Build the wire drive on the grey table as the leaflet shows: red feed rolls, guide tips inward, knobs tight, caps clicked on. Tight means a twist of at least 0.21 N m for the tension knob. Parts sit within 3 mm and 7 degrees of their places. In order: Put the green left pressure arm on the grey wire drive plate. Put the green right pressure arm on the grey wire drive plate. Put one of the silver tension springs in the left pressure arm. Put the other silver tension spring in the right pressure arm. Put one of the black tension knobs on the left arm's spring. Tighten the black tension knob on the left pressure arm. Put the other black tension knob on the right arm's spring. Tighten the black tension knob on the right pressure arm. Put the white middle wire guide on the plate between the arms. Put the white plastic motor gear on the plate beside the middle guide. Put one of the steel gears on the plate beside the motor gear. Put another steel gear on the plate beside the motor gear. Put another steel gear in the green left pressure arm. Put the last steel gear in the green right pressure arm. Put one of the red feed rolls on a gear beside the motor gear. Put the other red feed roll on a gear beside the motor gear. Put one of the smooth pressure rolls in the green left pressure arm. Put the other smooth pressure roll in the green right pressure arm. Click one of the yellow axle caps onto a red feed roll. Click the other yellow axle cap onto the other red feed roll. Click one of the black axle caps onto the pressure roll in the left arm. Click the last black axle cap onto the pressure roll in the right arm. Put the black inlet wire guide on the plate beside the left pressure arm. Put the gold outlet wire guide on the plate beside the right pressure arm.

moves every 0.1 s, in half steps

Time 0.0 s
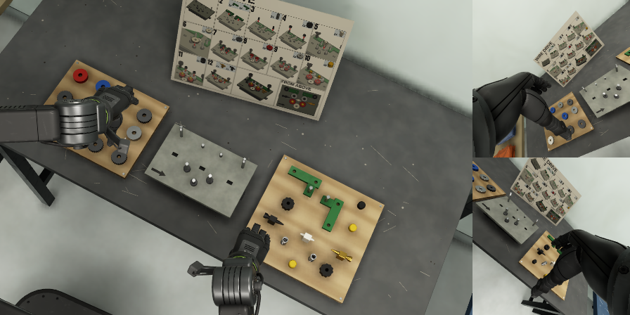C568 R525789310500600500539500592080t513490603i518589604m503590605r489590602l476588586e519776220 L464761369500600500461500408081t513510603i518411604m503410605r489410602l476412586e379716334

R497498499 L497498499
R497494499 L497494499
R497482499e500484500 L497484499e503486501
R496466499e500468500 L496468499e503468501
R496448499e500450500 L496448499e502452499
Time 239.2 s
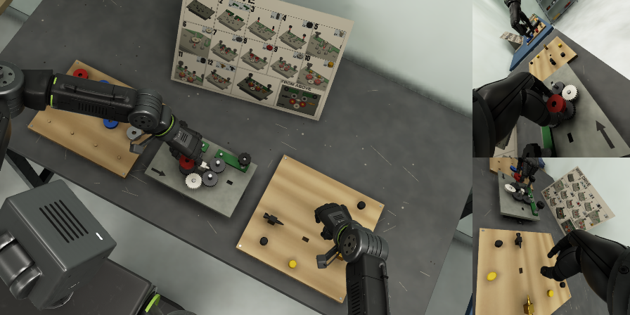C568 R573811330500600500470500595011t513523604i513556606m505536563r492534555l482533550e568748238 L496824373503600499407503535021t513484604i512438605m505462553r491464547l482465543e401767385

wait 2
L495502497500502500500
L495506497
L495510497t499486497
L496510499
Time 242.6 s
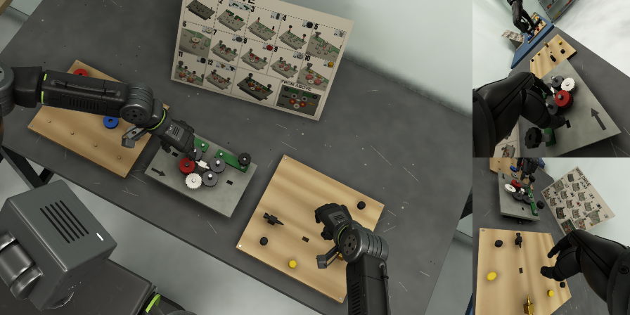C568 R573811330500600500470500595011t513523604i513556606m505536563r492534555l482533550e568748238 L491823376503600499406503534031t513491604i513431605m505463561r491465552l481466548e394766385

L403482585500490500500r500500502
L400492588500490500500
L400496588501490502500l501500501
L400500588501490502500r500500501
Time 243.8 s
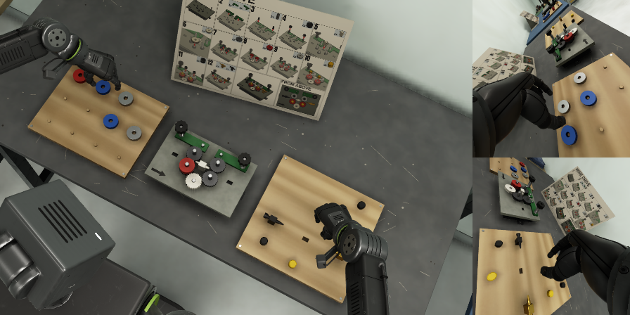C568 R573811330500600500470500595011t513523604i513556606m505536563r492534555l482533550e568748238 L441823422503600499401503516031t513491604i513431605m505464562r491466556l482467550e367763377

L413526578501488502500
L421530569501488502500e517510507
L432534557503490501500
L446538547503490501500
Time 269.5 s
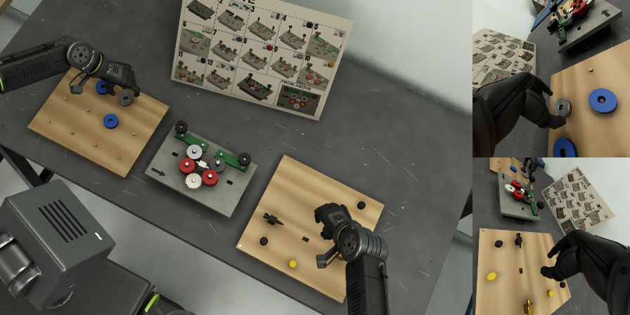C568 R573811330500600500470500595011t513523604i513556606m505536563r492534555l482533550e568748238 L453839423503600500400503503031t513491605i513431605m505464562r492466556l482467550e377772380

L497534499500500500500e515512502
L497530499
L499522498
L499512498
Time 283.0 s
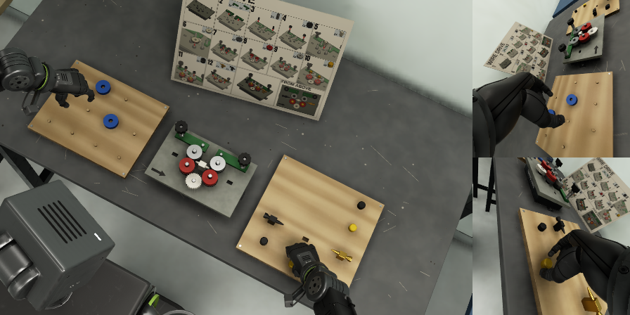C568 R562844316499600502471498596016t512519604i513560605m505536563r492534555l482533550e568752237 L431811403500600500405500469028t512488604i512433605m505463562r492466555l482467550e344752362

Rt500509500i500491500
Rt500504500i500495500
Rt501507498i501493498m500500499r500500499l500500499
Rt500502499i500496499r500499500l501500500
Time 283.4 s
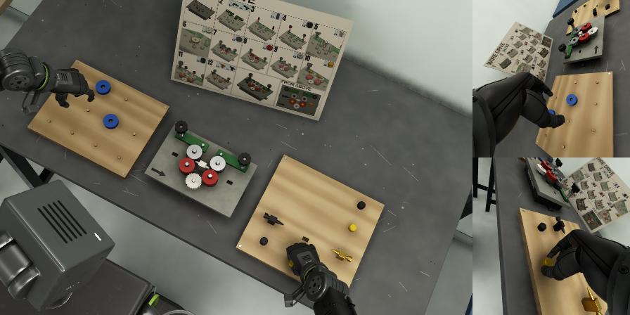C568 R562844316499600502471498596008t513525604i513553605m505536562r492534555l482533550e568752237 L431811403500600500405500469028t512488604i512433605m505463562r492466555l482467550e344752362

Rt501506498i501493498m500500498r500500499l500500499
Rt500508498i501492498m500500497r500500497l501500498
Ri501492498
Rm500500497l501500498
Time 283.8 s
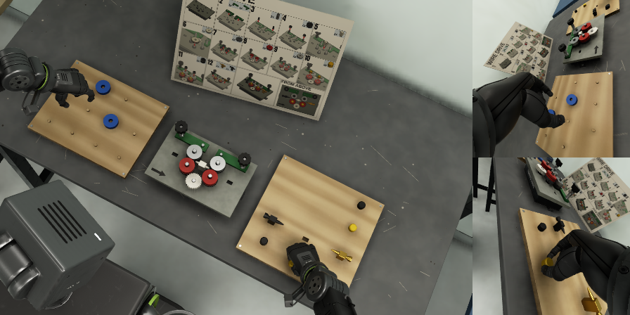C568 R562844316499600502471498596006t512525604i513552605m506537559r492534553l483533548e568752237 L431811403500600500405500469028t512488604i512433605m505463562r492466555l482467550e344752362

Rt501508498i501492498m500500497r500500498l500500498
Rr500500498
Rm500500497r500500498l500500498
Rt501509498r500500498
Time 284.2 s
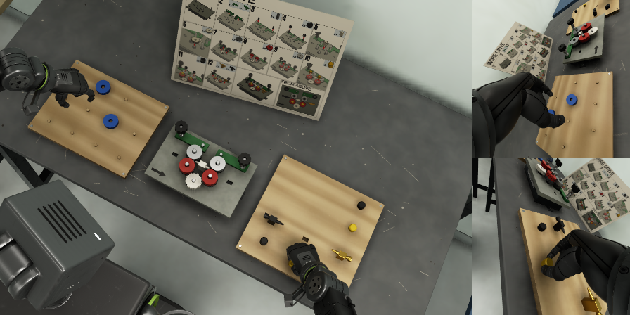C568 R562844316499600502471498596006t512525604i513552605m506537557r492534551l482533546e568752237 L431811403500600500405500469028t512488604i512433605m505463562r492466555l482467550e344752362

R497490499i501491497m500500498r500501498l500501498
R497472499m500500498
R494444502m500501498r500501499
R486414509t501510497r500501499l500501499
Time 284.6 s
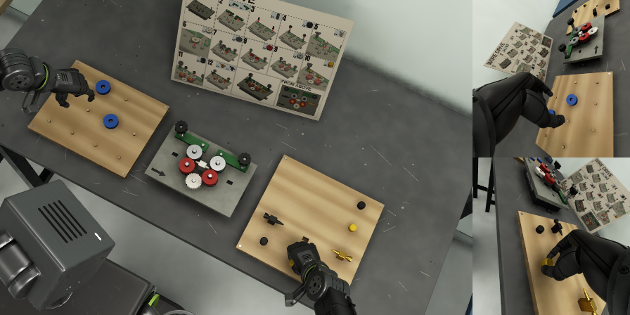C568 R561841316499600502471498596006t512525604i513551605m506537553r492534548l482534544e567752235 L431811403500600500405500469028t512488604i512433605m505463562r492466555l482467550e344752362

R468400525
R448398542t502511497i502490497
R429412560r500501499
R414430573
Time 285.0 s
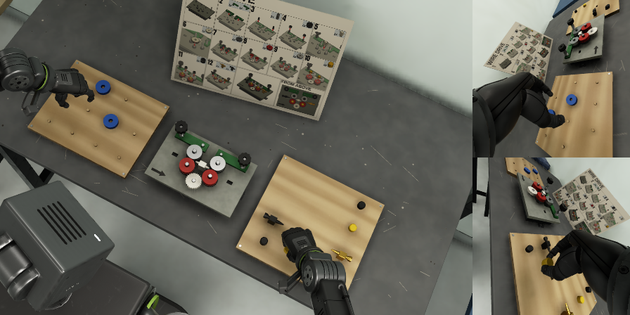C568 R554825322499600502471498596006t513526604i513552605m506538553r492535548l482535543e566751232 L431811403500600500405500469028t512488604i512433605m505463562r492466555l482467550e344752362

R404450583
R399464584
R395476586
R393484586
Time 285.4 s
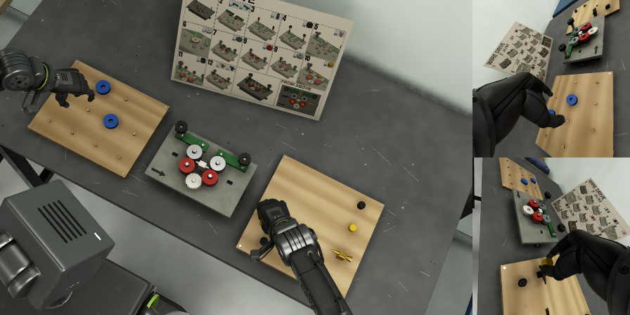C568 R539818336500600501471499596006t513526604i514552605m506538553r492536547l482535543e571749247 L431811403500600500405500469028t512488604i512433605m505463562r492466555l482467550e344752362

R394492588
R394496588503500501500
R394500588
R396502588e480516643
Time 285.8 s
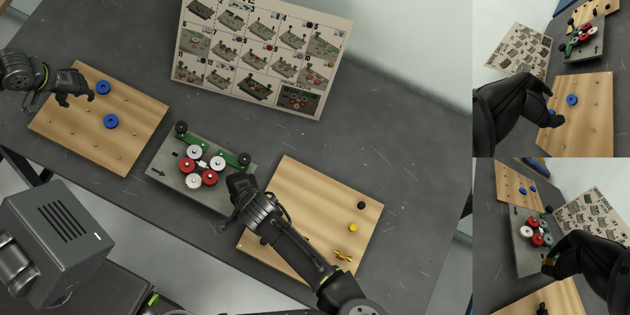C568 R521817351500600502470498595006t513526604i514552605m506538553r492536547l482535543e572751270 L431811403500600500405500469028t512488604i512433605m505463562r492466555l482467550e344752362

R401504584e471516635
R407504578e462516625
R415508569
R426510559
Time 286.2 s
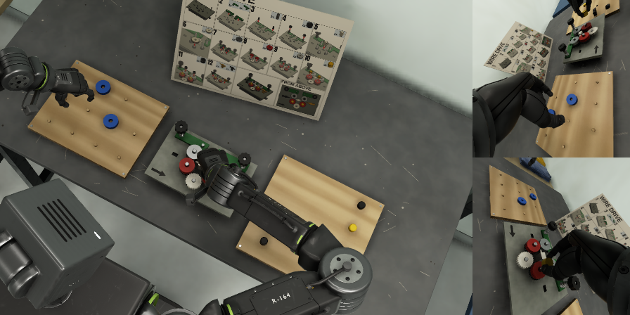C568 R505818364499600502470498595006t513526604i514552605m506538553r492536547l482535543e567754292 L430811403500600500405500469028t512488604i512433605m505463562r492466555l482467550e344752362

R440514548
R453518538
R469520527502498499500
R483522514
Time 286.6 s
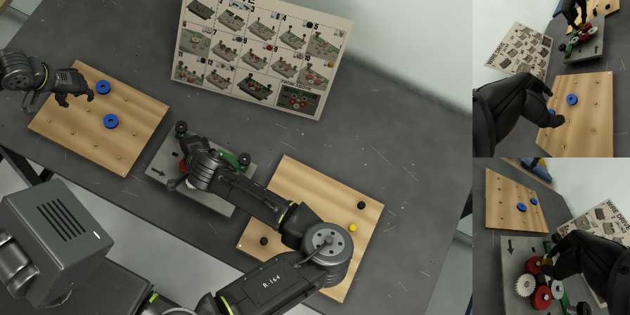C568 R496820372499600502470498595006t513526604i514552605m506538553r492536547l482535543e561757303 L430811403500600500405500469028t512488604i512433605m505463562r492466555l482467550e344752362

R493520504
R499516498
hold
R501504497
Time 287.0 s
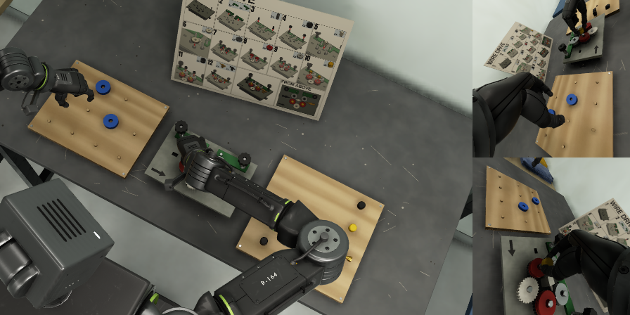C568 R495823373500600502469498595006t513526604i514552605m506538553r492536547l482535543e560759304 L430811403500600500405500469028t512488604i512433605m505463562r492466555l482467550e344752362

hold
hold
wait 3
R503498495
hold
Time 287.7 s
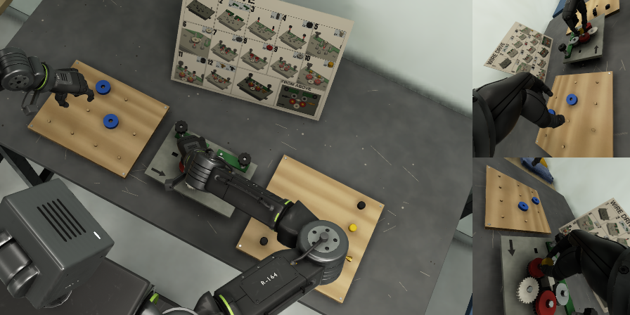C568 R496824373500600503470497595006t513526604i514552605m506538553r492536547l482535543e560759304 L430811403500600500405500469028t512488604i512433605m505463562r492466555l482467550e344752362

hold
hold
hold
R501502496
R500506494
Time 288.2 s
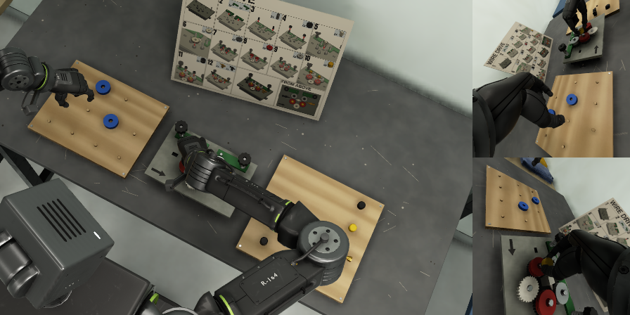C568 R496824373500600503470497595006t513526604i514552605m506538553r492536547l482535543e560759303 L430811403500600500405500469028t512488604i512433605m505463562r492466555l482467550e344752362

R500510494
R500512494
R501512496
R499514496
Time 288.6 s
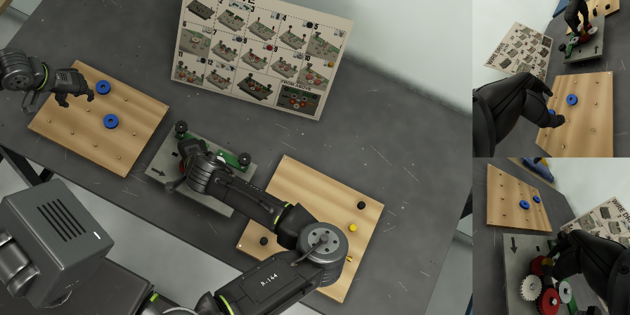C568 R496826372500600503470497595006t513526604i514552605m506538553r492536547l482535543e560761303 L430811403500600500405500469028t512488604i512433605m505463562r492466555l482467550e344752362

R499514498
R499514498
R501512497
hold
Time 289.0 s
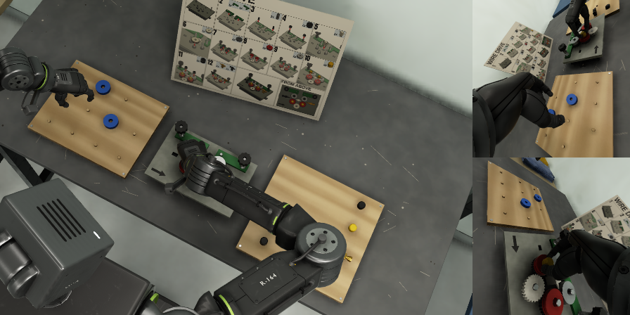C568 R496828372500600503469497595006t513526604i514552605m506538553r492536547l482535543e559762303 L430811403500600500405500469028t512488604i512433605m505463562r492466555l482467550e344752362

hold
R501498497
hold
hold
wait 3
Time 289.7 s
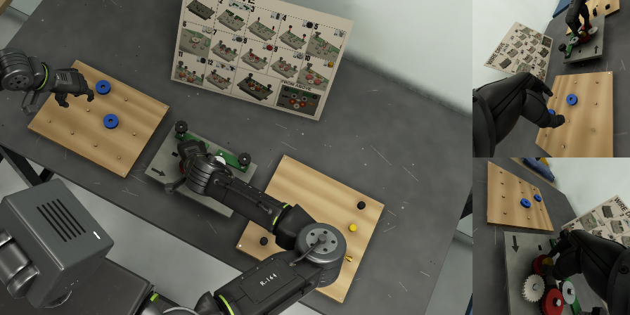C568 R496828372500600503469497595006t513526604i514552605m506538553r492536547l482535543e559762303 L430811403500600500405500469028t512488604i512433605m505463562r492466555l482467550e344752362

Rt501505499i500495499
Rt499500500i500499500
Rt500499500i500501500
Rt500498500i500501500
